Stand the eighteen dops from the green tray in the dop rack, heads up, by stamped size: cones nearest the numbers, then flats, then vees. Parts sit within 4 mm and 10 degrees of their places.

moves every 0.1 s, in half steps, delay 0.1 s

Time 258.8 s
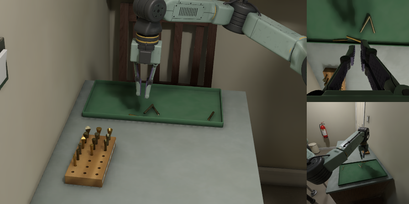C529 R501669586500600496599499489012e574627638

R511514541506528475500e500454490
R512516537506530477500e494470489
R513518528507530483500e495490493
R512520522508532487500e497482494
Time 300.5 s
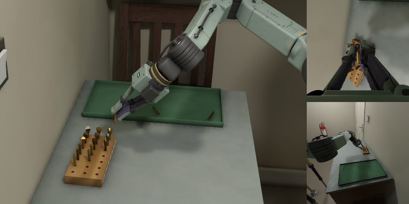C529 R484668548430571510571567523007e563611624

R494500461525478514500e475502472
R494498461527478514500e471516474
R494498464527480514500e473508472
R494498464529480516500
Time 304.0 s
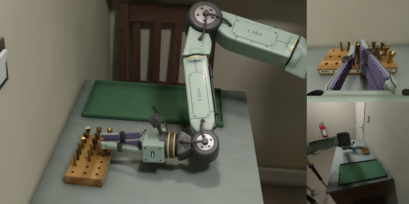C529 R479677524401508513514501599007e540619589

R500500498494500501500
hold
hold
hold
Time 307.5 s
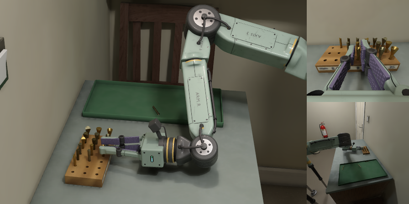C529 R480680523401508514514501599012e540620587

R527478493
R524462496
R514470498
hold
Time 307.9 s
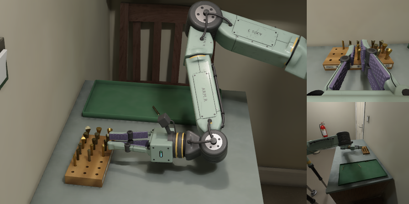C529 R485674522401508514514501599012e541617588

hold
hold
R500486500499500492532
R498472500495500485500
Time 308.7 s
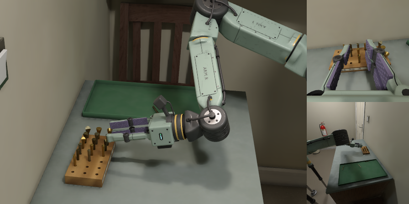C529 R485667523405528514518513598043e545612597

R500490522472508476500e522498549
R496498527472510476500e523506551
R497504533474510476500
R498504539474512476500
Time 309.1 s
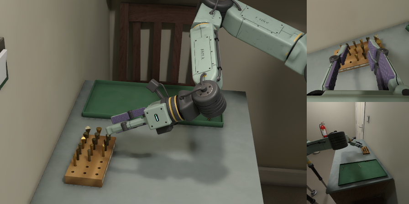C529 R485666529413547512528529592044e550613608

R497502543476514476500
R495502545478514475500
R494504548477514473500
R494502548477514473500
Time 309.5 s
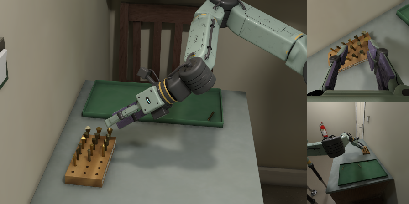C529 R484667539424565511544538582044e556616618

R494502550480516475500
R495504554480518475500
R497502555481518473500e523508529
R497500557481520473500e522506525
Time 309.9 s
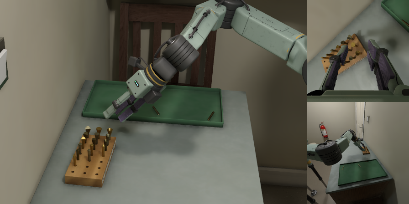C529 R483668550440579508561539569044e561620625

R497498557484520474500e517508519
R495502558484522474500e512512514
R495502558486522474500e508508511
R497502557488522474500e505508507
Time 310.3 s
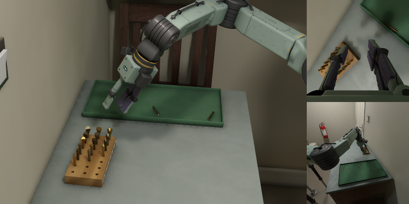C529 R482668562458590506578533553044e565622629

R497502557488524474500e503506504
R497506557488526474500e500508500
R497508553490526473500e495506497
R496512549492526475500e491506493
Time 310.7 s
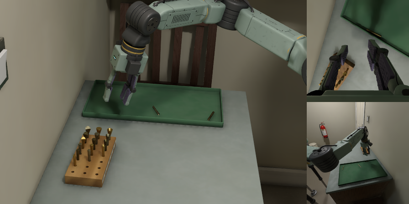C529 R482669574477597503591520535044e565623629

R498516547492526477500e489506492
R501520542494528477500
R500522536496530478500
R499526529497532480500
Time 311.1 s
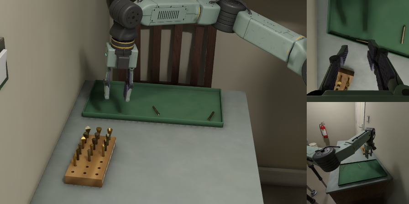C529 R482673584495600501599505514044e562625628

R497536521498534488500
R498542512499534496500
R499544508500522500500e503518508
R501540504e505512507
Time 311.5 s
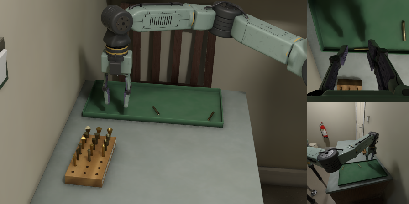C529 R481681587500600499600499492044e561629627

R500524502
R500508500
hold
hold
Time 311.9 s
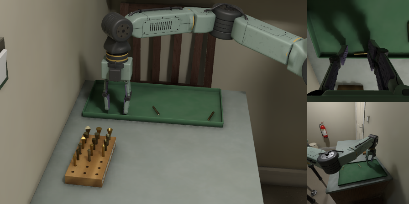C529 R481684587500600500600500492044e562630628

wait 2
R500506500
R500512500
R500514500
R500512500
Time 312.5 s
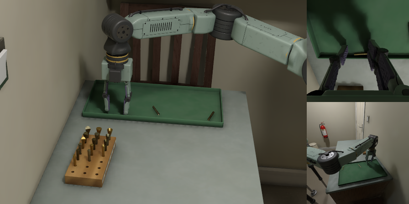C529 R481686587500600500600500492044e562631628

hold
hold
R500506502
R501506504
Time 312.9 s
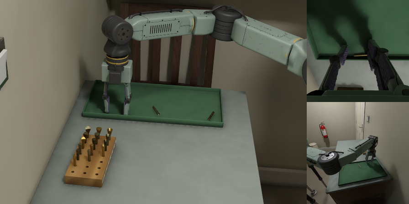C529 R481686587500600500600500492044e562632628

R501506506
R501508506
hold
hold
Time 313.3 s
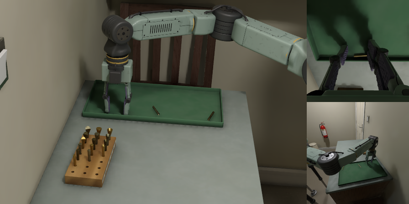C529 R481686588500600499600500492044e562632628

R500506502
hold
hold
hold
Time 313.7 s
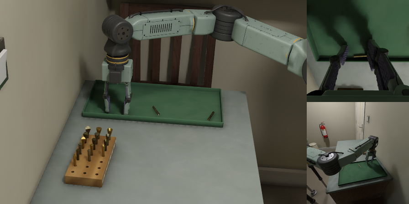C529 R481686588500600499600500492044e562632628

R499506504
R499504506
R501502506
R502498502
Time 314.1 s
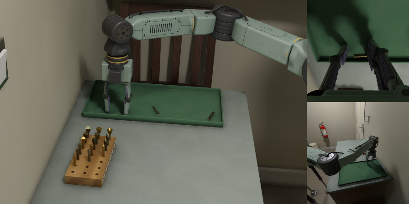C529 R481686589500600499600500492044e562632629

R502496500
R500494498
R498496490
R499500484
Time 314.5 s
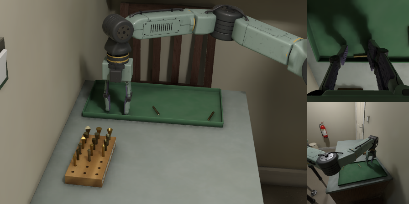C529 R481686589500600500600500492044e562632628

R500504488
R499506496
R498508498
R500506500
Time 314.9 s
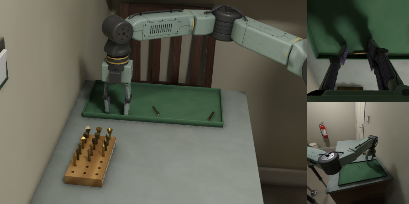C529 R481686587500600500600500492044e561632628

R500506500
hold
hold
R499506504
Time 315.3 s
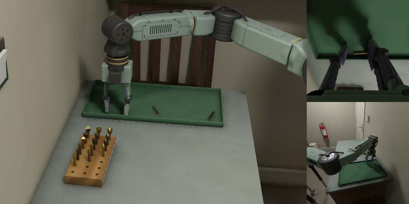C529 R481686587500600500600500492044e561632628

R499506508
R498506512
R498506514
R501506516
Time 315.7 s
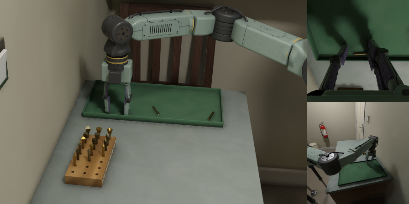C529 R481686588501600499600499492045e562633628

R501506516
R500506514
R502506510e507492505
R503502506e507492505
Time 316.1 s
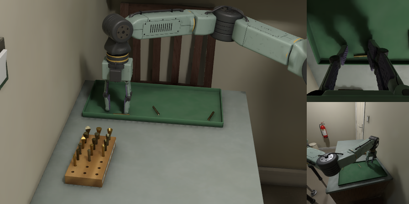C529 R481686591500600499600500492044e563632629

R503500504
R500498500
R499496496
R498496488
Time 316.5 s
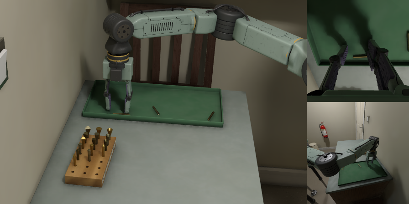C529 R482686591500600499600500492044e563632629

R499500482
R500502486
R501504494
R500506500
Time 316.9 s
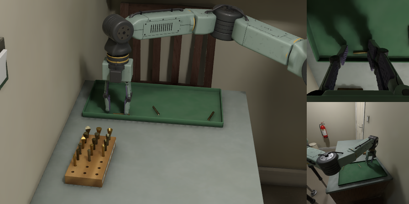C529 R482686588500600500600500492044e562632629

R500508502
R499506504
R499506508
R500506512
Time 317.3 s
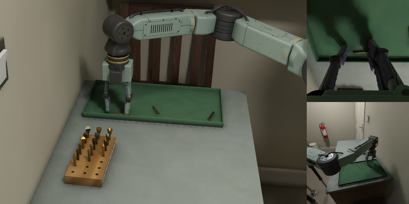C529 R482686589500600499600500492045e562632629

R500506514
R502506514
R502504512
R501500506
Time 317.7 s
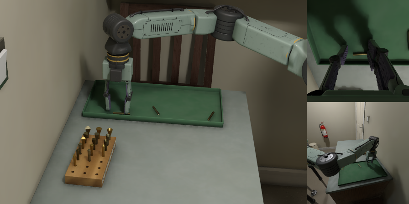C529 R482686591500600499600500492044e564632630

R500496502
R500494500
R500494500
R500496500
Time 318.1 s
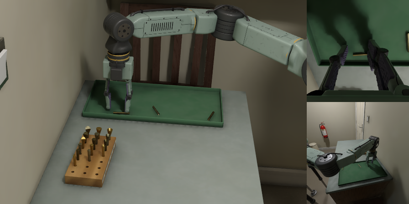C529 R482686592500600500600500492044e564632630

hold
hold
hold
R500498500500492500468
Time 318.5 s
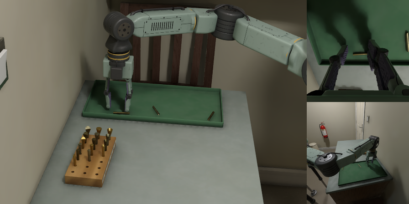C529 R482685592500600500600500492044e564632630

R500498500500482500500
R500498500500472500500e500494500
R500496500500466500500
R500496500500462500500
